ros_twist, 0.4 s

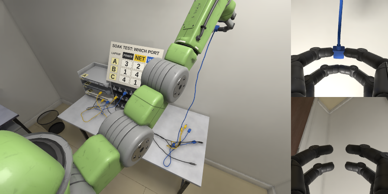R 509 -412 1251, 50 -35 -79, 57 82 0, 20, tips 18 -18 131, 18 18 130, -18 18 131, -18 -18 131. L 795 13 1525, 78 -11 -62, 14 99 1, 15, tips 19 14 130, 18 -17 130, -18 -5 132, -18 5 131. Base. Head 25 41. Camera 111 34 1656, 68 32 -66, 42 -91 0

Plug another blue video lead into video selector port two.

right_twist: {linear: {x: 0.000, y: 0.000, z: 0.000}, angular: {x: 0.00, y: 0.00, z: 0.00}}
right_gripper: {position: 0.021}
right_thumb: {thumb_x: 0.000, thumb_y: 0.000, thumb_z: 0.000}
right_index: {index_x: 0.000, index_y: 0.000, index_z: 0.000}
right_middle: {middle_x: 0.000, middle_y: 0.000, middle_z: 0.000}
right_ring: {ring_x: 0.000, ring_y: 0.000, ring_z: 0.000}
left_twist: {linear: {x: -0.002, y: -0.019, z: 0.001}, angular: {x: 0.00, y: 0.00, z: 0.00}}
left_gripper: {position: 0.000}
left_thumb: {thumb_x: 0.000, thumb_y: 0.000, thumb_z: 0.000}
left_index: {index_x: 0.000, index_y: 0.000, index_z: 0.000}
left_middle: {middle_x: 0.000, middle_y: 0.000, middle_z: 0.000}
left_ring: {ring_x: 0.000, ring_y: 0.000, ring_z: 0.000}
cmd_vel: {linear: {x: 0.001, y: 0.020}, angular: {z: 0.000}}
head: {pan: 0.00, tilt: 0.00}
